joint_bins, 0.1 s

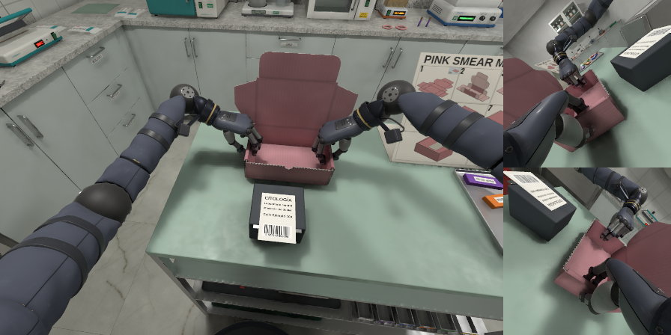R joints 75 49 -79 81 109 -67 -57, 569 -214 912, 0 -3 -100, 14 99 -3, 3, tips 16 37 123, 25 55 124, 4 55 123, -10 43 56, -22 41 50. L joints 57 12 -37 58 92 -85 -70, 596 10 917, -6 -34 -94, 12 93 -34, 10, tips 15 -37 123, 23 -62 125, 6 -62 125, -10 -42 58, -22 -42 52. Torso joints 672. Base. Head 0 49. Camera 126 2 1381, 66 0 -75, 0 -100 0

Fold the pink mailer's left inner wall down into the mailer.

128 128 128 128 128 128 128 0 128 128 128 128 128 128 128 128 128 128 128 128 128 128 128 128 128 128 127 128 128 127 0 128 127 128 128 129 127 128 129 127 128 128 128 128 128 128 128 128 128 128 128 128
